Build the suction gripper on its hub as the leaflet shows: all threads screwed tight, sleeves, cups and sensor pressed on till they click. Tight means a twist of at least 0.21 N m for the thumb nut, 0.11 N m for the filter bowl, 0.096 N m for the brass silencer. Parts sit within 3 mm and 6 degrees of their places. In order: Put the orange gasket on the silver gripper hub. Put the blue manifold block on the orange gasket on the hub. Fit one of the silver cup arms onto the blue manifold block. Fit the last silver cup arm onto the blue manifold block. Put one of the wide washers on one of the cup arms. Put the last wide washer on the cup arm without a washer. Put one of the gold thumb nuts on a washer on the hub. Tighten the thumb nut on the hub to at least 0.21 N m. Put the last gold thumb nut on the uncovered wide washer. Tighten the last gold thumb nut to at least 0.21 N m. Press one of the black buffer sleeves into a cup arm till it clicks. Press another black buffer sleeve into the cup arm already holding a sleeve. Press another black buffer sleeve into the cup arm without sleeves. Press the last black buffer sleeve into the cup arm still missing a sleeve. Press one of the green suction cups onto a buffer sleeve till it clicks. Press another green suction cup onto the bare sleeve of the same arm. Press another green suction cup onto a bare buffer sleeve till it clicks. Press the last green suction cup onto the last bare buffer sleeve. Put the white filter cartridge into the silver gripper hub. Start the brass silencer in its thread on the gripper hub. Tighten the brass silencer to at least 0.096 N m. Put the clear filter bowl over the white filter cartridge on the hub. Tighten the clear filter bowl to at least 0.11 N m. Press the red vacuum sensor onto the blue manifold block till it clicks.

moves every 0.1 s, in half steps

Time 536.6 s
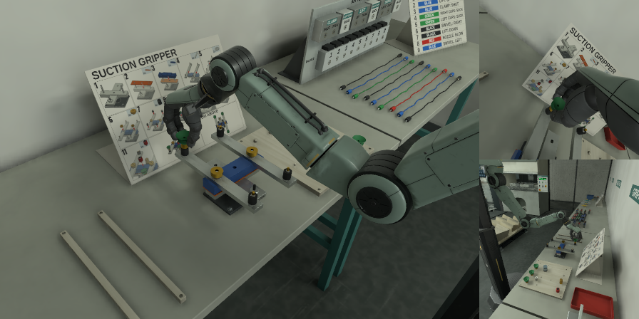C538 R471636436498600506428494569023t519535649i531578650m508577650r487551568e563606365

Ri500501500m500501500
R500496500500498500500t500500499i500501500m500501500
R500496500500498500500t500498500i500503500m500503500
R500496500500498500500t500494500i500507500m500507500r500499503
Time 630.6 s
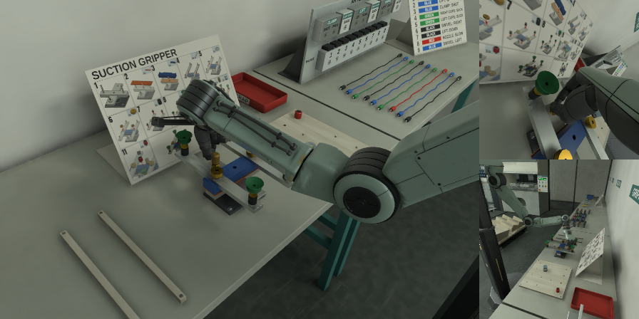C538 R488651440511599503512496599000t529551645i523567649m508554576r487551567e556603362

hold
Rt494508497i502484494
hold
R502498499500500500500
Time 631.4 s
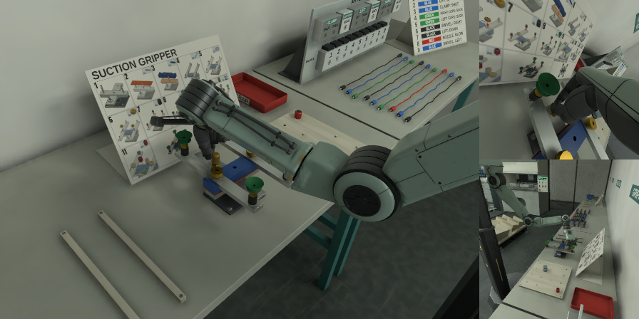C538 R487651440510599503512495599000t527551645i523564648m508554576r487551567e556602363

R502498499500500500500t495509496
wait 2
Rt495508496i502487495
Rt496507496
Rt495501498i501494497m500500502r500499502
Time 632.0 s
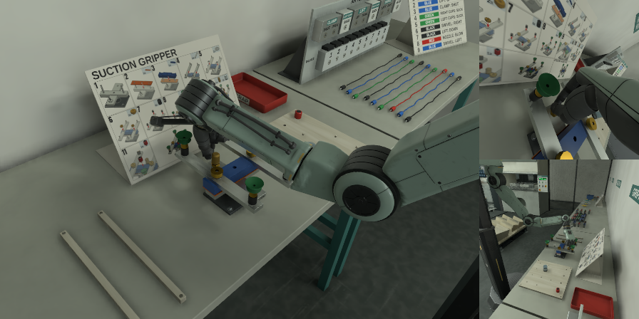C538 R487651440510599504512495599000t527550645i523563648m508554576r487551567e555602363

Rt494490501i499508501m500496505r500497507
Rt493481503i497518503m500499511r500498508
Rt493480503i497519503m500499507r500499507
R502500499t495485503m500500504r500500507
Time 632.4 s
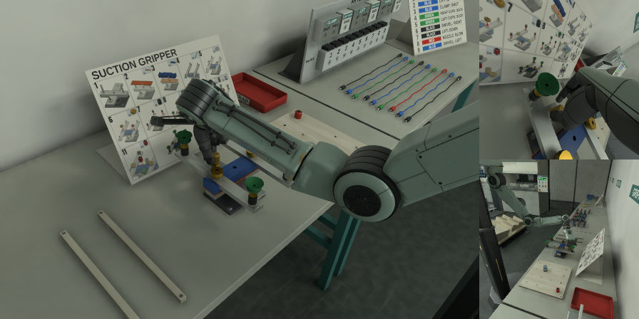C538 R487651440510599504512495599015t520532647i520581651m508552585r487549576e555602363

Rt498495501m500500503
Rt500501500
Rt501503500m500500503
Rt501503500m500501502
hold
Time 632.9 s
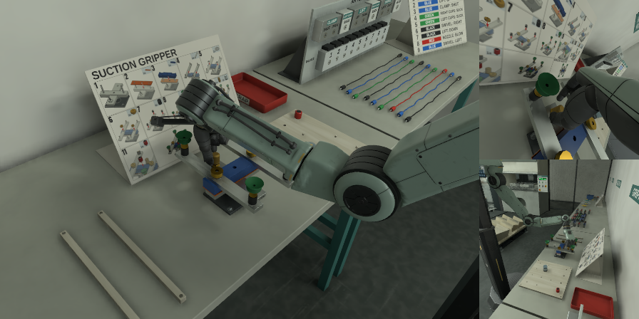C538 R487651440510599503512495599017t520531648i520583651m508552589r487549580e555602363

hold
R509498495t500499500i500501500
R519492492499500498500
R515478494
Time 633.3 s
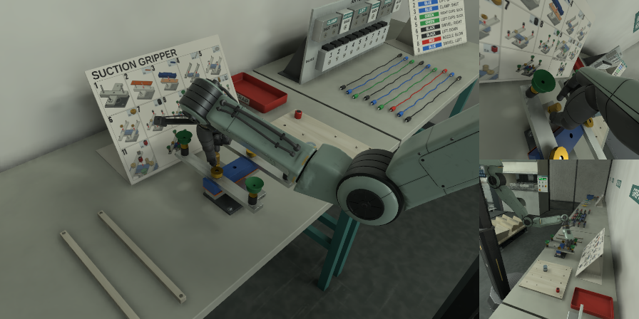C538 R490649439511599503512496599018t520531648i520584651m508553589r487549580e557604362

R507460496499498498500t500498500i499503500
R512438493500492500500t500495501i499505500
R526424489498486501500i499505500
R543428484498482501500
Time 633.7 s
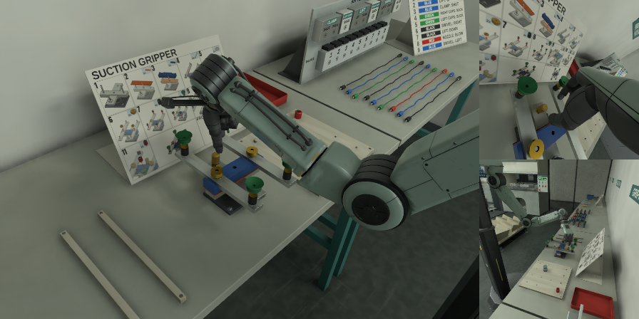C538 R494635437510599504504496600025t519527649i519589651m508553589r487549580e560605361

R556438481499478503500t500499500
R572452482497476504500
R587468485496474502500
R598484493496474500500
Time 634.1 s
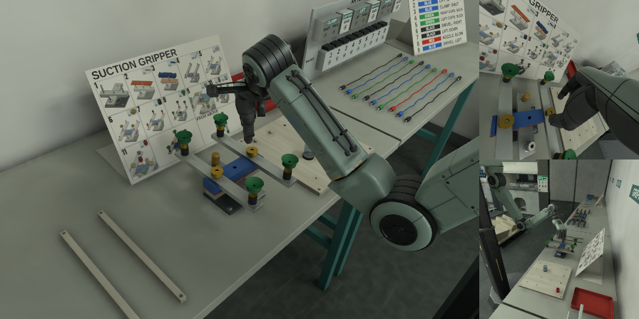C538 R510626433506600504485497599026t519526649i519590651m508553589r487549580e572612357

R601498503496474502500
R602512516496472502500
R598524527496472502500
R591532538495474503500
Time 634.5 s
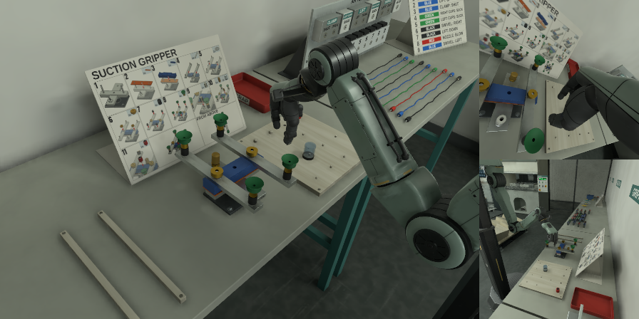C538 R532629437504600503464499593026t519526649i519590651m508553589r487549580e588618353

R582538547496474502500
R573544556496472502500
R565546563496472502500
R559548568496474502500
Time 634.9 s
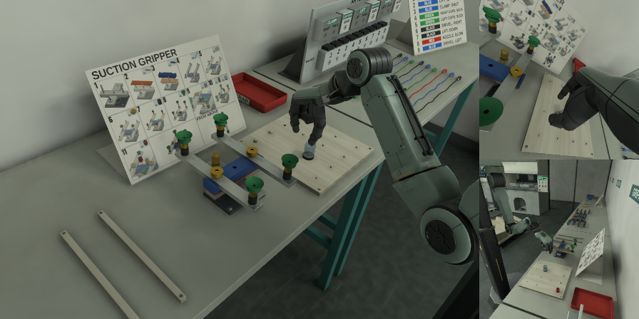C538 R546638448502600500447501585026t519526649i519590651m508553589r487549580e596619355

R552552572498476501500
R540552567498482501500
R529550559500488500500
R518540542500494500500
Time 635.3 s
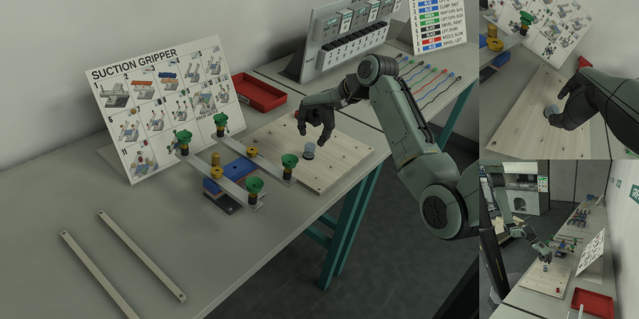C538 R556650464501600498435502576026t519526649i519590651m508553589r487549580e599616365

R507528521
R501518506
R498508501
R500502500
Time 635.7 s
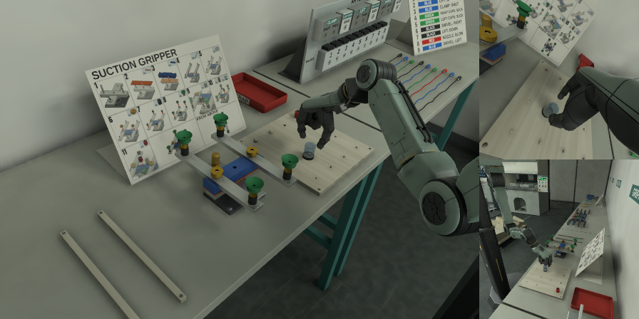C538 R556653466501600498435502576026t519526649i519590651m508553589r487549580e599616366

R500502500
hold
hold
hold
R500510500502498499500
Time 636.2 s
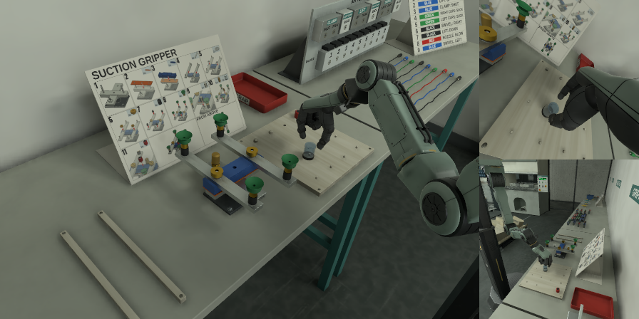C538 R556654466501600498435502576026t519526649i519590651m508553589r487549580e599616366

R500520500
R499524498
R500522500t500502500i500497500
R500516500t500505500i501493500
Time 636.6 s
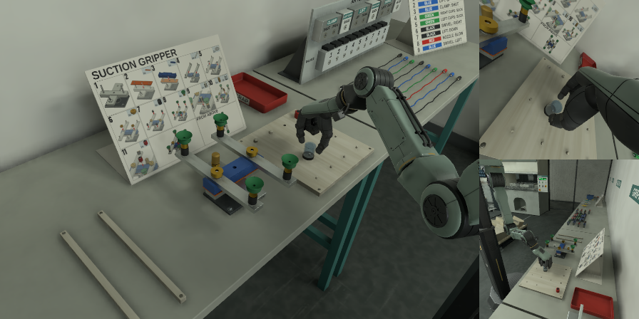C538 R556659466502600499434502575025t519527649i519589651m508553589r487549580e599616365

Rt500509500i501490500
Rt500511500i501494500
Rt500504500i501494500
Rt500499499i500497499
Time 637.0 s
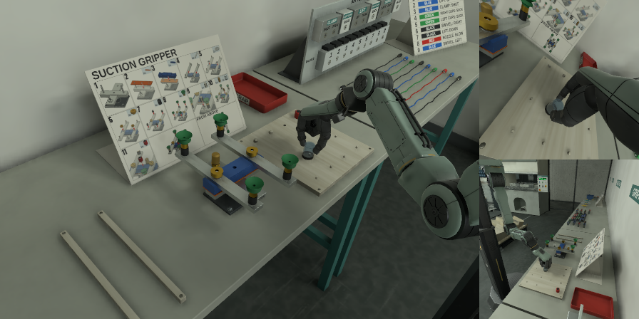C538 R556659466502600499434502575013t520535649i520582651m508553589r487549580e599616365

Rt500503499i501490498m500500499r500500498
R500496500t501510497i502487496m500500496r500500496
R496480497t501514496i502486496
R487462493501498502500m500500496r500500496
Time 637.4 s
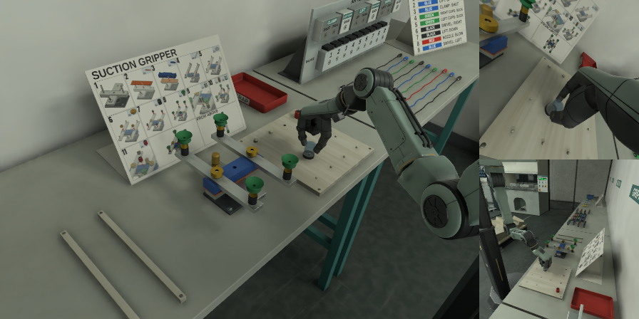C538 R556659466502600499434502575013t520533649i521578650m508553587r487549577e599616365

R466448482500488500500t501513497m500500496r500500497
R445440470500478500500i502487497m500500496r500500497
R433440459500470500500m500500496r500500497
R428444450500466500500
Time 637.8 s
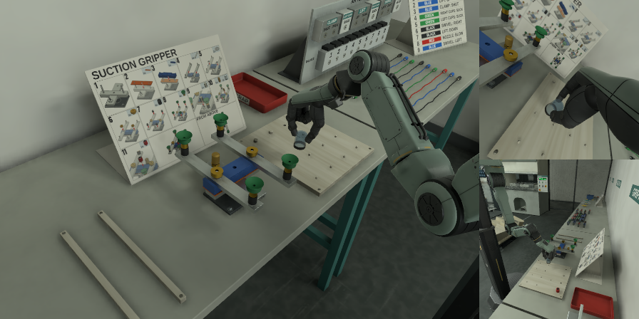C538 R545645460501600500424501565012t520534648i521578650m508553581r487549573e596615367

R428450441498464501500i502485496m500500496r500501497
R430456433497464499500
R432460428497464499500m500500497r500501497
R435466421498464501500i502486496m500501498
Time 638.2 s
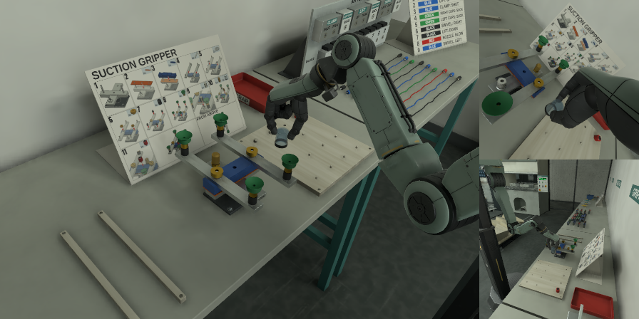C538 R530635446502600500409502542012t520534648i521578650m509553577r487550570e591614367

R441472416498464501500r500501498
R448480412498466501500
R455492411498468501500
R464504415498472501500
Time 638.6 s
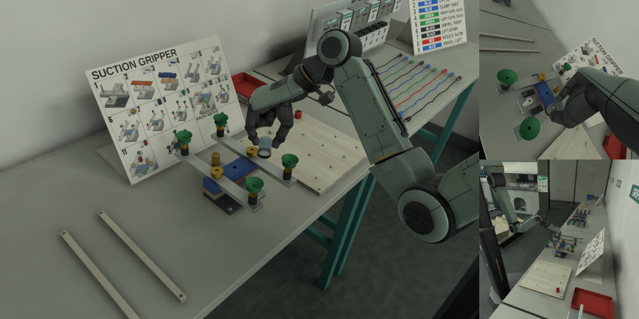C538 R518631427502600501402502518013t520534648i521578650m509554576r487551568e588615362

R475520432498480501500
R486530453498488501500
R496530475
R500522491498498501500
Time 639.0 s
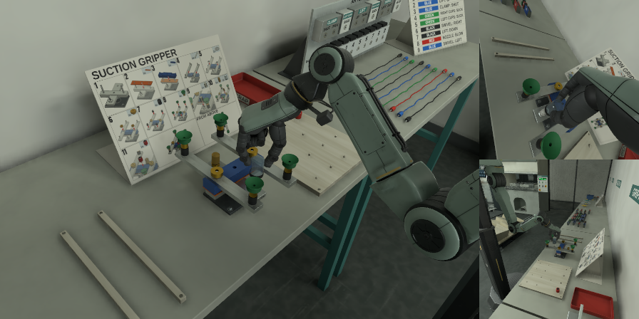C538 R514636416502600501400501508013t520534648i521578650m509554576r487551568e589618356

R499516498
R500512500
hold
R500502500
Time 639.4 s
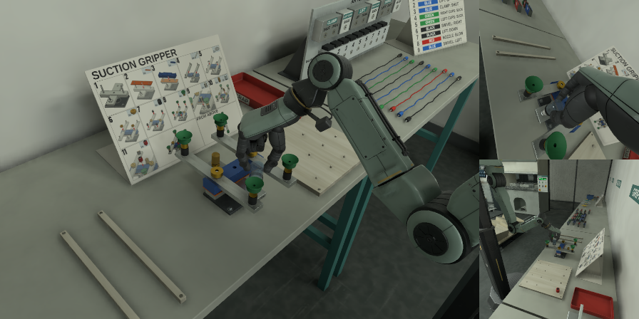C538 R514639416501600500400501507013t520534648i521578650m509554576r487551568e590618355

R500502500
hold
hold
hold
R499502498
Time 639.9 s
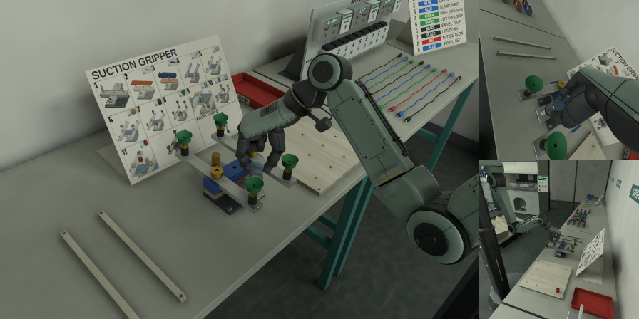C538 R514639416501600501400501507013t520534648i521578650m509554576r487551568e590618355

R497504499
R498506501
R500504500
R502504499
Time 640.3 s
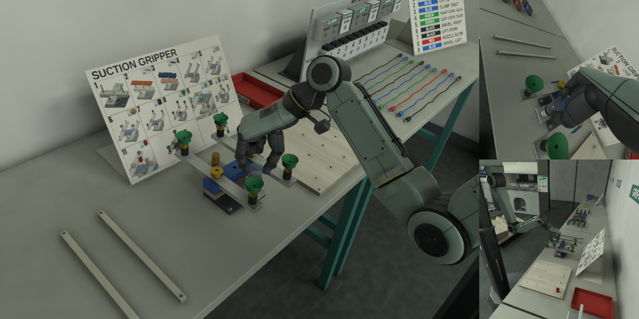C538 R514640416501600500400501507013t520534648i521578650m509554576r487551568e590618355

R502506499
R500512500
R500518500
R500522500
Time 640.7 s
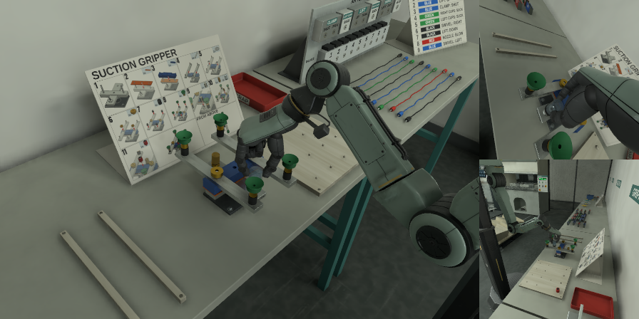C538 R514643416501600500400501507013t520534648i521578650m509554576r487551568e591618354

R500524500
R500522500
R500518500501504502500
R500510500500530500500
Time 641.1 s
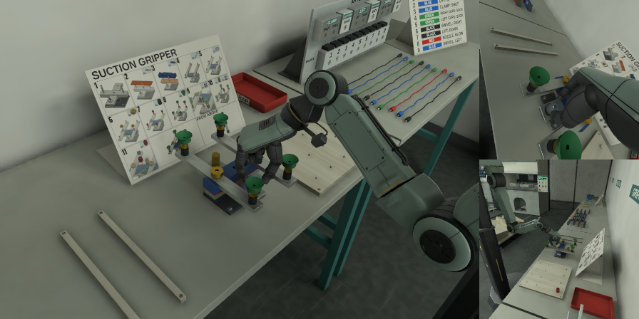C538 R514648416501600500401501512013t520534649i521578650m509554576r487551568e592619353

R500502500502560499500
R502500499502570499500
R502502499501568502500
R500502500501568502500t502514497r500501499
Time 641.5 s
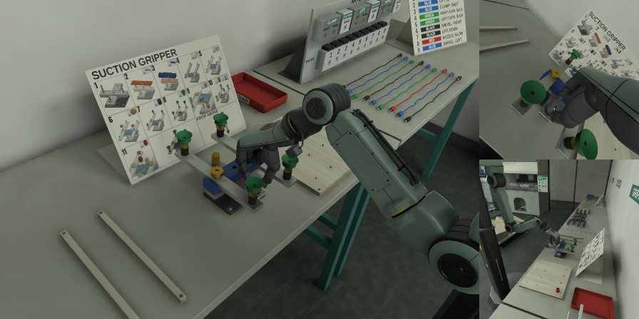C538 R514648416501600500416501554013t519534649i521578650m509554576r487551568e596621344

R500500500502568499500
R500500500502568499500
R500502500502568499500
R500502500499568498500
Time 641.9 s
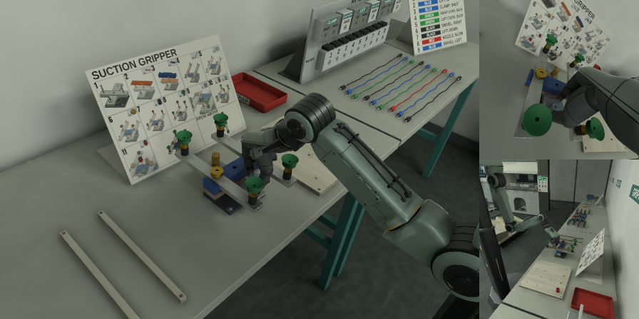C538 R515648416501600499460501592013t520534649i521578650m509554576r487552567e595621341

R500500500500558500500
R500500500502532499500
hold
hold
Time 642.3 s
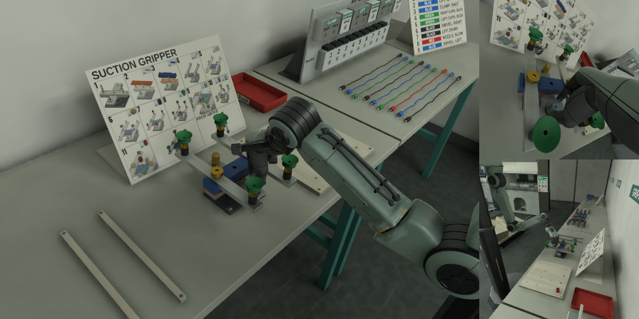C538 R515648416501600500480500598013t520534649i521578650m509554576r487552567e592621342

Rt501511497i501489497
Rt501505499i501495499
Rt500499500i500501500
hold
Ri500501500
Rt500499500
Rt500498500i500502500
Rt500496500i499504500
Rt500496500
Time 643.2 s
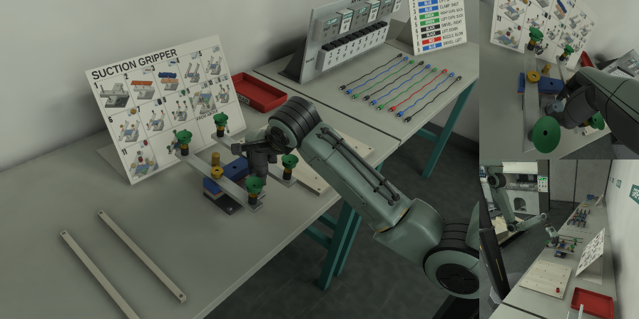C538 R514648416501600500479501598019t520530649i520581650m509554576r487552567e592620342

Rt500498500m500499504r500498504
R500500500497500499500t500501500m500498508r500498506
R498500501490498494500m500498509r500499506
R496500502482492487500m500498505r500499507
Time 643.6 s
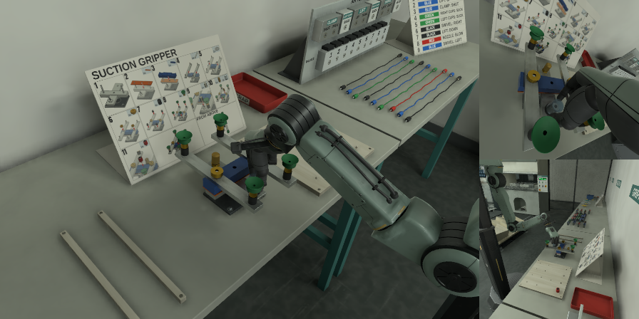C538 R515648415503600496479504598020t520529649i520584651m509552583r487550572e590620343

R496500502484468488500m499499504r500499506
R498500501493440495500m499500503r500499505
R499498498500428500500m499502504r500499503
R501496497501426502500m500501502
